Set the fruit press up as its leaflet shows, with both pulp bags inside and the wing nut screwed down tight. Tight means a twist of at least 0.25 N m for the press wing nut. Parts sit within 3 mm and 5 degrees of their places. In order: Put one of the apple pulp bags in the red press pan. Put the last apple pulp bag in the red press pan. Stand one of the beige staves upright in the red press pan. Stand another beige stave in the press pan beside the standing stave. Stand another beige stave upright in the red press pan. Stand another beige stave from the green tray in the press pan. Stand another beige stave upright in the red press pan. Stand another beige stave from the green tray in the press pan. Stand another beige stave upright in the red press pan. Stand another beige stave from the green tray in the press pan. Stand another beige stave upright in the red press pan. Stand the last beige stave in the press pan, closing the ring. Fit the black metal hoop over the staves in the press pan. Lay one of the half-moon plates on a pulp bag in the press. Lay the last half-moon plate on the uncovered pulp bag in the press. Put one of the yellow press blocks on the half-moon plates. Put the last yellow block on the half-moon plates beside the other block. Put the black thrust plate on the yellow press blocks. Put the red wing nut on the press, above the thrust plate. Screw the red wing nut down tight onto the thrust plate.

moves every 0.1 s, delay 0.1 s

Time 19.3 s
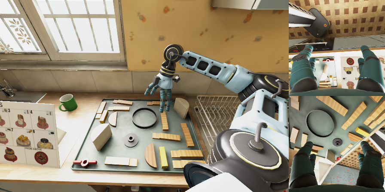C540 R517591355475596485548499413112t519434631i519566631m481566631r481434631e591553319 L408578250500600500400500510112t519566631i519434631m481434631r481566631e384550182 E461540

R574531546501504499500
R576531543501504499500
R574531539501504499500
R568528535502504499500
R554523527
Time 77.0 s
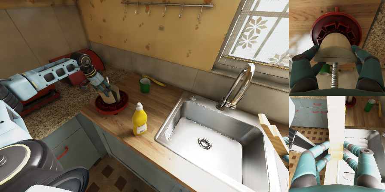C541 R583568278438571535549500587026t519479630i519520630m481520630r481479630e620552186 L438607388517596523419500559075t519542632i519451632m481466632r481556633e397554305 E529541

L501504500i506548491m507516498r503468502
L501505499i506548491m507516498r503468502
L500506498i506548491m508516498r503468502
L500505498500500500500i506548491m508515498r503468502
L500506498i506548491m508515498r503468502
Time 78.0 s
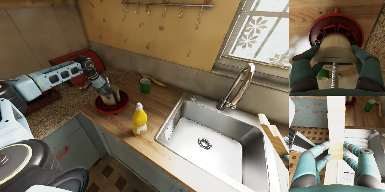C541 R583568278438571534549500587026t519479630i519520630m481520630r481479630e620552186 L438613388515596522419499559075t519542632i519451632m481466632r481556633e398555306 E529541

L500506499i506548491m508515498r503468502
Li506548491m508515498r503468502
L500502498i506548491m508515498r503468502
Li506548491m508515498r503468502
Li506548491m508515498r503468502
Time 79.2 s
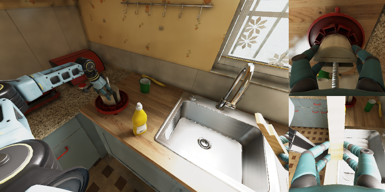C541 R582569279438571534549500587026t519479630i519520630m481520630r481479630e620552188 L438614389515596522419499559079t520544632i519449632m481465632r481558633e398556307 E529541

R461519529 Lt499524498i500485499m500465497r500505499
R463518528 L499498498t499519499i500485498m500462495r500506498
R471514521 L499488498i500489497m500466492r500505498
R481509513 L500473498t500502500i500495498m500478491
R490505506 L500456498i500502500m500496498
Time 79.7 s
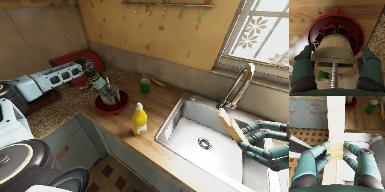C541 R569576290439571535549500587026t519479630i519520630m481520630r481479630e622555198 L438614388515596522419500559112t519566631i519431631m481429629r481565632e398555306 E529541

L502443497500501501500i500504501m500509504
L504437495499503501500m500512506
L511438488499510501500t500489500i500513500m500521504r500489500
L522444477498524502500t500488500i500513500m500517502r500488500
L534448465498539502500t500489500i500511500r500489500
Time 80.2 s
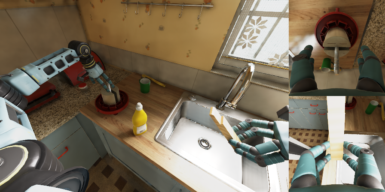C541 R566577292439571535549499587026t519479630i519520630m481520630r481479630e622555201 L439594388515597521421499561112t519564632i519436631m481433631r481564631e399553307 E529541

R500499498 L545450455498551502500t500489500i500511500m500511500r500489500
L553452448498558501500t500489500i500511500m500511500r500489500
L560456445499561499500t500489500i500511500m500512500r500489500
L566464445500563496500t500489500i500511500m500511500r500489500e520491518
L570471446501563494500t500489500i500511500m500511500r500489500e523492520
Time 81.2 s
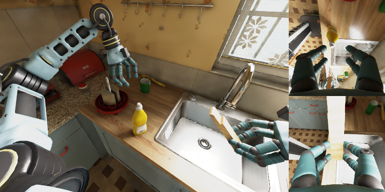C541 R566577292439571536549499587026t519479630i519520630m481520630r481479630e622555201 L485564350530595488554494584044t519529632i519469632m481469631r481531632e412548319 E529541

L577482446506559479500t500494498i500507498m500507498r500493498
L577482446507558477500t500498500i500503500m500503500r500497500
L577483446508556474500i500501500m500501500r500499500
L575483448508554473500
L571485450508550472500r500501500
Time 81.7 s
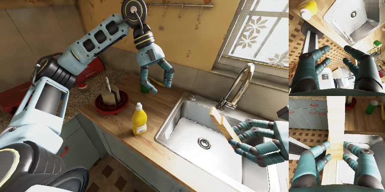C541 R566577292439571536549499587026t519479630i519520630m481520630r481479630e622555201 L516557330537588468593468519033t519525631i519476631m481475631r481524631e432547328 E529541

L563488455508543474500
L553495462506534478500e543504502
Re499498499 L543504470504524483500e533506500
L535513476e527508500
Re500497499 L529519481501506494500
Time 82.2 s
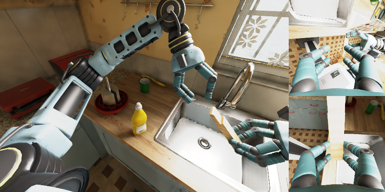C541 R566577292439570536549499587026t519479630i519520630m481520630r481479630e622555201 L540553313541579454574442466034t519525632i519475631m481475631r481525631e452548331 E529541

L523521484e515510499
L516518488t500494500i500505500m500505500r500495500
L510511493
L504505496t500494500i500505500m500505500r500495500
Lt500494500i500505500m500505500r500495500
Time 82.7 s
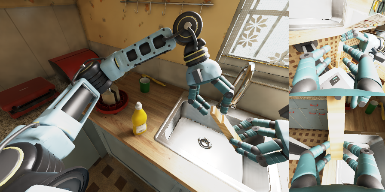C541 R566576292439570536549499587026t519479630i519520630m481520630r481479630e622554201 L550559307542578453569439461027t519521632i519478631m481478631r481522631e458550331 E529541

Lt500494500i500505500m500505500r500495500
Lt500494500i500505500m500505500r500495500
Lt500493500i500505500m500505500r500495500
Lt500494500i500505500m500505500r500495500
Lt500494499i500505500m500505500r500495500
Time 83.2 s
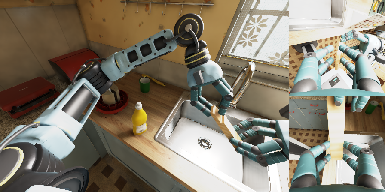C541 R566576292439570536549499587026t519479630i519520630m481520630r481479630e622554201 L550560307542577453569439461013t519513632i519484631m481484631r481516631e458551331 E529541

Lt500494499i500505500m500505500r500499500
Li500505500m500505500
Lt500498500i500505500m500505500r500501499
Li500506500m500500499
Lt500495497i500509496m500509496r500489496
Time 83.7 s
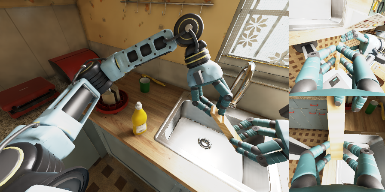C541 R566576292439571536549499587026t519479630i519520630m481520630r481479630e622554201 L550560307542577453569439461000t519505631i519491632m481490632r481515632e458551331 E529541

Lt500486492i500520488m500520488r500476489
Lt500479487i500530478m500531480r500466480
L498500500t500477485i500533475m500534476r500464477
L497500500t500478486
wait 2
L497499500
hold
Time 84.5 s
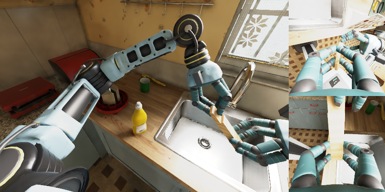C541 R566576292439571535549499587026t519479630i519520630m481520630r481479630e622554201 L550560307542577453569439461000t519503630i519494631m481492630r481512631e458551331 E529541

hold
R500499499t500512496i500477490m500477490r500523490
Rt500502500i500496499m500496499r500504499
Rt500498500i500502500m500502500r500498500
R501498498t500497500i500504500m500504500r500497500
R506492495t500492500i500508500m500508500r500492500
R512486491500501499500t500487500i500513500m500514500r500487500
R520481483497500495500t500490500i500510500m500511500r500490500
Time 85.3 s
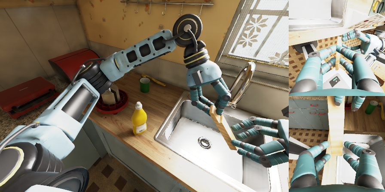C541 R567574291439571536549499587038t519472631i519526631m481527631r481473631e622554200 L550560307542577453569439461000t519503630i519494631m481492630r481512631e458551331 E529541

R526483473493500488500t500495500m500506500 L498499499
R530493461485500475500 L493498504501500501500
R531506453478500463500 L484496511502501503500
R530514450475500457500 L470491523504501505500
R527516454475500457500 L456487535505502507500
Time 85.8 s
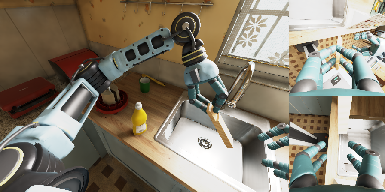C541 R578572278460589523549499587054t519465631i519534631m481535631r481465631e621551197 L547559309541579454570441460000t519503630i519494631m481492630r481512631e456550331 E529541

R521513463480501465500 L443484546507503509500
R514509474485501474500 L435482552508503511500
R508505484491500484500 L431480555508503513500e471472495
Re500495507 L430480555508504513500e469462491
L430479555509504513500e472455488
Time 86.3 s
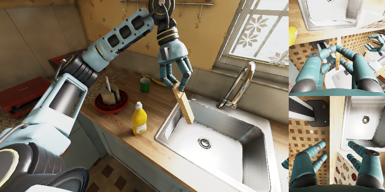C541 R587577266498600502549499587054t519465631i519535631m481535631r481465631e622548200 L525553328528587460575454453000t519503630i519494631m481492630r481512631e447545331 E529541

L430479556509504513500e476453484
L430482557509503513500e481450480
L430486558509503513500e488448476
L430496559509503513500e494456478
L432506561510503513500e501470485
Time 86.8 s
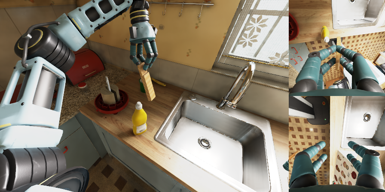C541 R587577265500600501549499587054t519465631i519535631m481535631r481465631e622547201 L498548351511594469579473445000t519503630i519494631m481492630r481512631e437527324 E529541

L434518562510503514500e506488494
L437527562511503514500e509501503
L441534560510504514500e512510508
L445538557510504513500
L454543547508503511500
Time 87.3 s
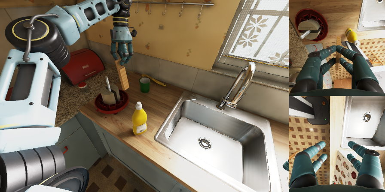C541 R587577265500600501549499587054t519465631i519535631m481535631r481465631e622547201 L473556376494598480579492440000t519503630i519494631m481492630r481512631e439522322 E529541

L465548534506502508500
L477554521504501506500
L487558511503501503500
L492560505
L495559503
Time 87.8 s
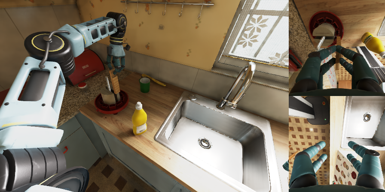C541 R587577265500600501549499587054t519465631i519535631m481535631r481465631e622547201 L461577388485598486578503438000t519503630i519494631m481492630r481512631e439530326 E529541

L496550501
L497538501
L498523500
hold
hold
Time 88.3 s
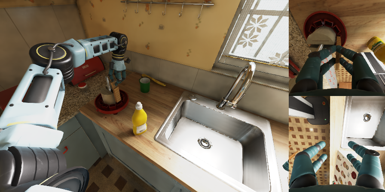C541 R587577265500600501549499587054t519465631i519535631m481535631r481465631e622547200 L460594389485598486578504438000t519503630i519494631m481492630r481512631e435536327 E529541

hold
L500499498
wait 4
R501500498 L501499498
hold
hold
L500499498
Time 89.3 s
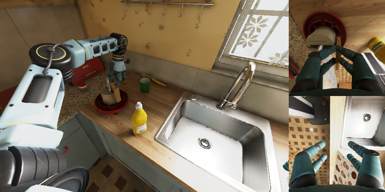C541 R587577265500600501549499587054t519465631i519535631m481535631r481465631e622547200 L460594389485598487578504438000t519503630i519494631m481492630r481512631e435537327 E529541

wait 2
L499499498500499500500
L498499499498498500500
L498501499
L499503499498498500500
L499505499
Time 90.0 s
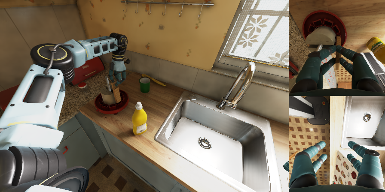C541 R588577265500600501549499587054t519465631i519535631m481535631r481465631e622547200 L460595389485598485579503439000t519503630i519494631m481492630r481512631e435537327 E529541

L499506498
L499507498
L499507498
L500507499
L500507499
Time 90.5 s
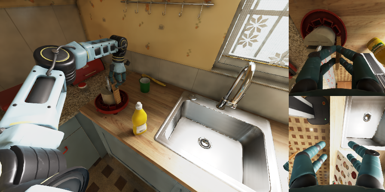C541 R587577265500600501549499587054t519465631i519535631m481535631r481465631e622547200 L460597389485598484580502440000t519503630i519494631m481492630r481512631e436538328 E529541

L500507499
L500507498
L500507498
L499507498
L499507498
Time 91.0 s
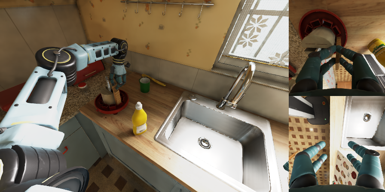C541 R587577265500600501549499587054t519465631i519535631m481535631r481465631e622547200 L460600389485598484580502440000t519503630i519494631m481492630r481512631e436540328 E529541

L499507498
L500506499
L500504499
hold
hold
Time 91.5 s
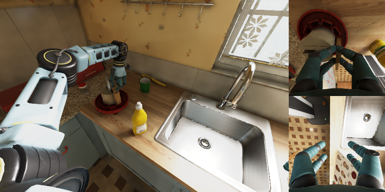C541 R587577265500600501549499587054t519465631i519535631m481535631r481465631e622547200 L460603389485598484580502440000t519503630i519494631m481492630r481512631e436541328 E529541

hold
Li500532476
Lt500486491i500524483m500525484r500473484
Lt500502498i500506495m500507495r500490495
L499499498t500514501i500490500m500491500r500505500
L499492498t500515502i500487501m500488501r500508501
L500483497m500488501r500509501
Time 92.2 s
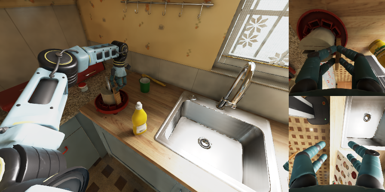C541 R588577265500600501549499587054t519465631i519535631m481535631r481465631e622547201 L460603389485598484580502440000t519508629i519493629m481490630r481512630e436541328 E529541

L506469490499500498500m500493501r500506501
L514459480498500496500t500506500i500493500m500494500r500506500
L526456464496499493500t500506500i500493500m500495500r500506500
L536457450494498491500t500505500
L543460440492497489500e480484488
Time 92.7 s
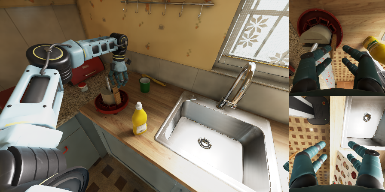C541 R587577265500600501549499587054t519465631i519535631m481535631r481465631e622547200 L464592384489598483580499440028t519522631i519478631m481477631r481522631e432536326 E529541

L546461436492497488500r500501500e483485489
L548461434491497488500
L548461434491497488500
L548461434490497488500
L548462434490497487500
